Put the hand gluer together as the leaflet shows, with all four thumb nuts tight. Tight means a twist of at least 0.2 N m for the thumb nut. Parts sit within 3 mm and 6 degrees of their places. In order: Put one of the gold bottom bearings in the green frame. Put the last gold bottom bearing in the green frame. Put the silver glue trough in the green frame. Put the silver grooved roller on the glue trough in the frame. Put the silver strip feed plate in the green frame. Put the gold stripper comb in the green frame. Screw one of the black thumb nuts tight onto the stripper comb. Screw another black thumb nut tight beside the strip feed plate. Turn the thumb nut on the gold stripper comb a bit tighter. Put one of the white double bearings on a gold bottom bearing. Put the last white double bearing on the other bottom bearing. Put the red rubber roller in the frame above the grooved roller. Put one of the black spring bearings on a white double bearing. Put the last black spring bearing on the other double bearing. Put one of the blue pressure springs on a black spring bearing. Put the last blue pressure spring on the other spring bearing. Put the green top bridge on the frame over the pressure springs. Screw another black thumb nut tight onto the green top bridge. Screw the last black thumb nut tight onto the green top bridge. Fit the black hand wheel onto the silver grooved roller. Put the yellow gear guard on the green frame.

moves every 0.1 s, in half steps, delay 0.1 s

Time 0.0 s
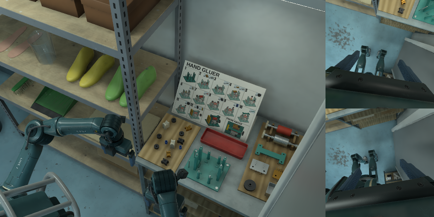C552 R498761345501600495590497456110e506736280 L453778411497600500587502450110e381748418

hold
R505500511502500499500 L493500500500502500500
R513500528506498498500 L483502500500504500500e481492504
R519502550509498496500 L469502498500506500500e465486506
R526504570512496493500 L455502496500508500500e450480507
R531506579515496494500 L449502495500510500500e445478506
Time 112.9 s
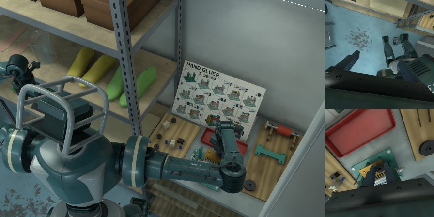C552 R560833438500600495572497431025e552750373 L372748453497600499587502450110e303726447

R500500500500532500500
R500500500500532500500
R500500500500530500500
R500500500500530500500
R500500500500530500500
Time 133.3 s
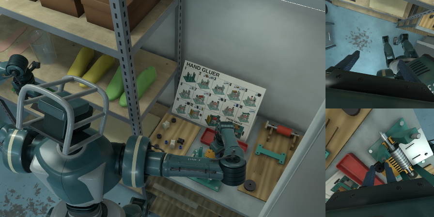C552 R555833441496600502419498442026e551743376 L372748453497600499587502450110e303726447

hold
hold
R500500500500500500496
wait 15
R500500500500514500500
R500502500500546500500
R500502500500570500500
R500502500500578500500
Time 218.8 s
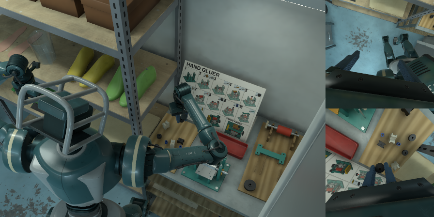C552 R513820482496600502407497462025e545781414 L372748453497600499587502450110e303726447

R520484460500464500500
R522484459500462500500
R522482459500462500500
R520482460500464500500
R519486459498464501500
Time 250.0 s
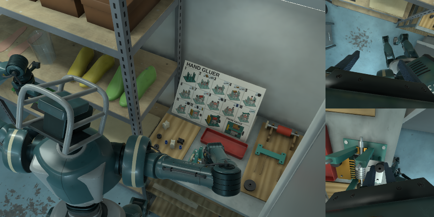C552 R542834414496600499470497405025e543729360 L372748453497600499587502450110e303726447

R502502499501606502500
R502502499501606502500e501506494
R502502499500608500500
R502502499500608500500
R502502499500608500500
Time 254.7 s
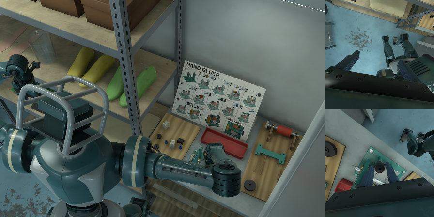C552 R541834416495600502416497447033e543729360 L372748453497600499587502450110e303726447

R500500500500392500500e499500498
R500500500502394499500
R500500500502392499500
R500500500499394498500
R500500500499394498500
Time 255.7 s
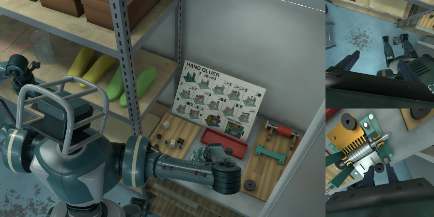C552 R547834413501600496588497452033e543728362 L372748453497600499587502450110e303726447

R502500499500472500500
hold
R500500500500500500500
R500500500500500500495
hold
R500500500500500500495
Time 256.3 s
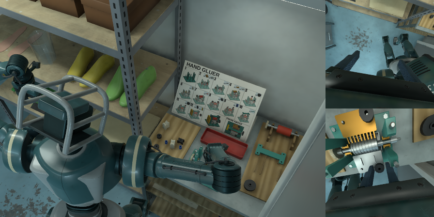C552 R547834413502600496590497457028e543727362 L372748453497600499587502450110e303726447

hold
R500500500500500500495
hold
R500500500500500500495
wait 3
R500500500500500500490
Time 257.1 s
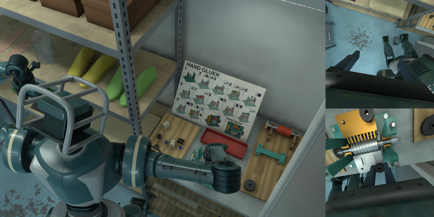C552 R547834413501600496590497457024e543728362 L372748453497600499587502450110e303726447

R500500500500504500500
R500500500500524500500
R500500500500544500500e499506496
R502500499500554500500
R502500499500556500500
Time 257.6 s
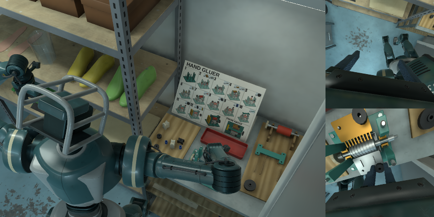C552 R546834413501600496579497438023e543728361 L372749453497600499587502450110e303726447

R502500499500556500500
R502500499500556500500
R502500499500556500500
R502500499500554500500
R502500499501554502500
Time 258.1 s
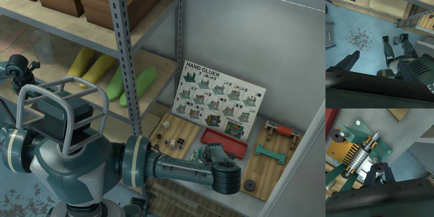C552 R544834413498600496537497407023e543728361 L372748453497600499587502450110e303726447

R502500499501556502500e500504493
R502500499500556500500
R502500499500554500500
R502500499500554500500
R502500499500556500500
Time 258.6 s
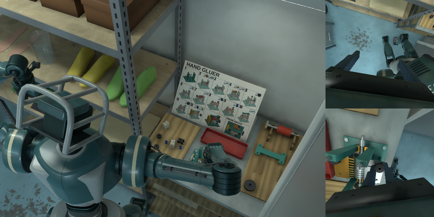C552 R543834413496600498486497401023e543729361 L372748453497600499587502450110e303726447

R502500499500556500500
R502500499500556500500
R502500499501556502500
R502500499501556502500e498504494
R502498499500554500500
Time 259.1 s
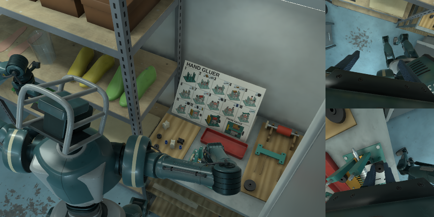C552 R541834415495600500438497422023e543729360 L372748453497600499587502450110e303726447

R502498499500554500500
R502498499500556500500
R502498499500556500500
R502498499500556500500
R502500499500556500500
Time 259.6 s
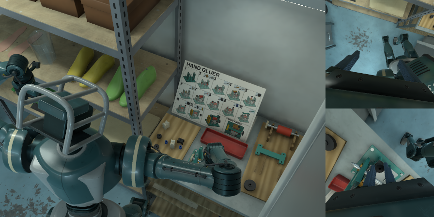C552 R541834417496600503407497463023e543729360 L372748453497600499587502450110e303726447

R502500499500554500500e498504494
R500500497500556500500
R502498499500556500500
R502498499500556500500
R502498499500554500500
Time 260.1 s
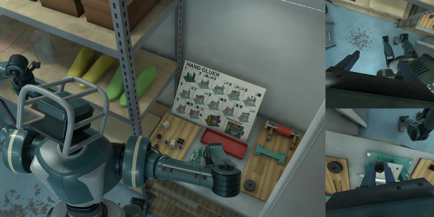C552 R542834418498600504401497514023e543730360 L372748453497600499587502450110e303727447

R502498499500556500500
R500498497500556500500
R500498497500556500500e500504493
R500498497500554500500
R502498499500554500500
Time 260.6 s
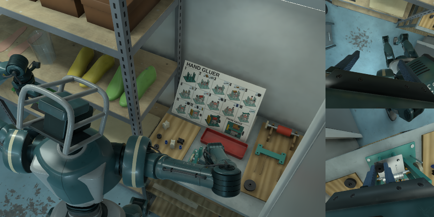C552 R543834420500600505422497562023e543731359 L372748453497600499587502450110e303726447

R500498500500556500500
R500498500500556500500
R500498500500556500500
R499498498500556500500
R500498500500556500500
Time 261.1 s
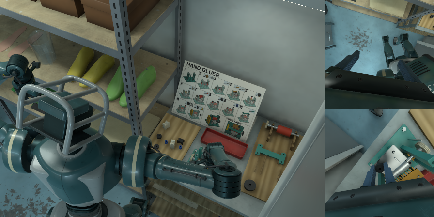C552 R545834420503600504468497595023e543731359 L372748453497600499587502450110e303726447

R500500500500556500500e498504494
R500500500500556500500
R500498500500556500500
R500498500501556502500
R500498500501554502500
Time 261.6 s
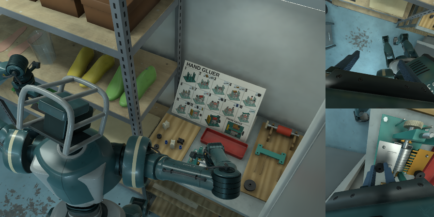C552 R547834419504600502514497599023e543731359 L372748453497600499587502450110e303727447

R500498500500540500500
R500498500502526499500
R500498500502520499500
R500498500500520500500
R500498500500520500500
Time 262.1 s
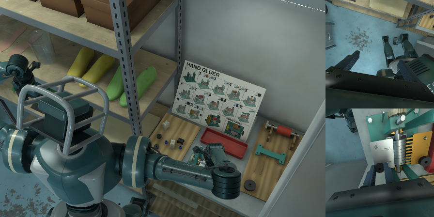C552 R548834418505600501543497590023e543731359 L372748453497600499587502450110e303727447

R500498500500518500500
R500498500500512500500e501504494
hold
hold
hold
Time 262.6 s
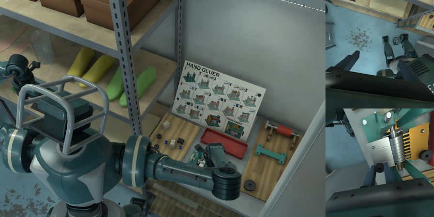C552 R548834418505600501552497585023e543732358 L372748453497600499587502450110e303726447

hold
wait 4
R500496500500500500514
R500496500500500500510
R500498500
hold
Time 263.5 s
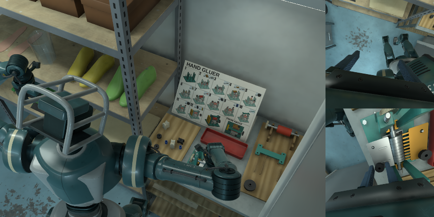C552 R548834418505600501552497585033e543731358 L372748453497600499587502450110e303726447

R500502500500476500500
R500500500500436500500
R500500500500406500500
R500500500500398500500
R500500500500396500500e499500498
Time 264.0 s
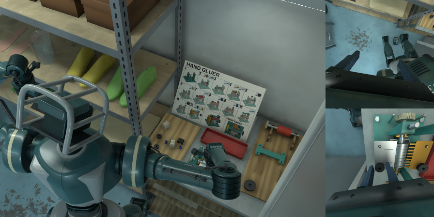C552 R547834419504600503503497600033e543731359 L372748453497600499587502450110e303726447

R500500500500396500500
R499500498500396500500
R500498500500396500500
R500500500502396499500
R500500500502396499500e500500497
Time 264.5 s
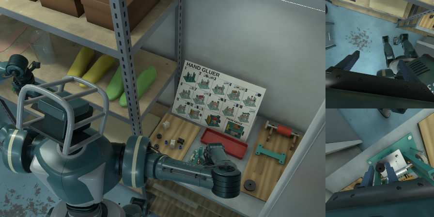C552 R543834419500600505419497558033e543730360 L372748453497600499587502450110e303726447

R500500500500396500500
R500500500500396500500
R500502500499396498500
R500500500499396498500e498500501
R500500500500396500500
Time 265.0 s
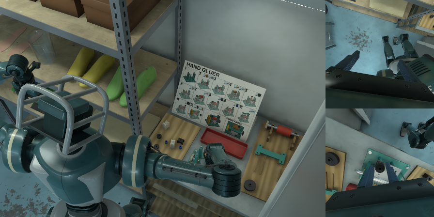C552 R541834417496600503406497465033e543729360 L372748453497600499587502450110e303726447

R500498500500394500500
R500498500500396500500
R500500500500396500500
R502500499500396500500e502502499
R502500499500398500500
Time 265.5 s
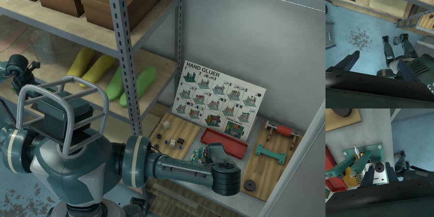C552 R543834413496600498478497403033e543729360 L372748453497600499587502450110e303726447

R500500500500396500500
R498500501499396498500
R498500501499396498500
R500500500500396500500e499502498
R500500500500418500500
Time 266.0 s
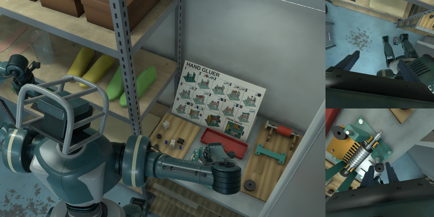C552 R546834413500600496568497427033e543728361 L372748453497600499587502450110e303726447

R502500499500460500500
hold
R500500500
hold
R500500500500500500467
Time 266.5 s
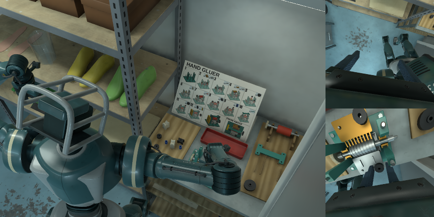C552 R547834413501600496585497448033e543728361 L372748453497600499587502450110e303726447

hold
hold
hold
hold
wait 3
R502500499500524500500
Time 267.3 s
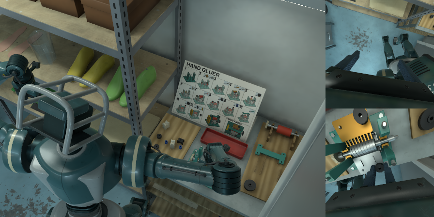C552 R546834413501600496585497448023e543728361 L372748453497600499587502450110e303726447

R502500499500546500500
R502500499500556500500
R502500499500556500500
R502500499500544500500
R502500499500528500500
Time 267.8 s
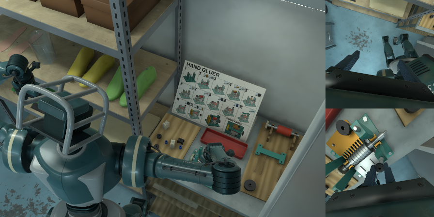C552 R545834413499600496554497416023e543728361 L372748453497600499587502450110e303726447

R502500499500522500500
R502500499500522500500
R502500499500522500500
R502500499500520500500
R502500499500520500500
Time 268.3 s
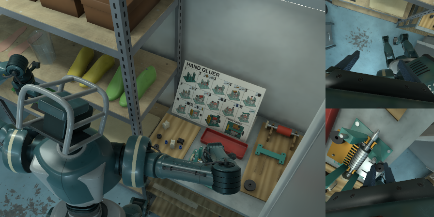C552 R544834413498600496540497409023e543728361 L372748453497600499587502450110e303726447

R502500499500520500500
R502500499500520500500
R502500499500522500500e501506494
R502500499500522500500
R500500500500520500500
